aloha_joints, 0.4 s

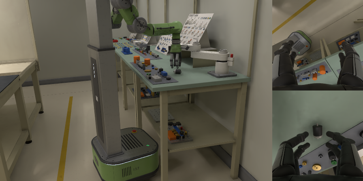R joints -7 -42 63 69 145 109 -71, 364 -162 842, 0 -1 -100, -73 -68 0, 47, tips 19 -32 147, 18 31 146, -18 32 146, -18 -32 147. L joints 100 -27 66 77 113 156 -120, 21 539 989, 0 0 -100, 68 73 0, 126, tips 18 74 147, 18 -74 147, -18 -74 147, -18 74 147. Torso joints 815. Base. Camera -547 -1557 1196, 38 88 -30, 91 -41 -4
[1.744, -0.476, 1.144, 1.347, 1.981, 2.717, -2.091, 1.00, 0.018, 0.074, 0.147, 0.018, -0.074, 0.147, -0.018, -0.074, 0.147, -0.018, 0.074, 0.147, -0.128, -0.730, 1.091, 1.201, 2.525, 1.901, -1.234, 0.37, 0.019, -0.032, 0.147, 0.018, 0.031, 0.146, -0.018, 0.032, 0.146, -0.018, -0.032, 0.147, 0.815, 0.000, 0.000, 0.000]

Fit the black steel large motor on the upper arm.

[1.744, -0.492, 1.192, 1.325, 1.956, 2.745, -2.116, 1.00, 0.018, 0.074, 0.147, 0.018, -0.074, 0.147, -0.018, -0.074, 0.147, -0.018, 0.074, 0.147, -0.129, -0.695, 1.036, 1.182, 2.551, 1.847, -1.215, 0.38, 0.019, -0.032, 0.147, 0.018, 0.032, 0.146, -0.018, 0.032, 0.146, -0.018, -0.032, 0.147, 0.807, 0.000, 0.000, 0.000]
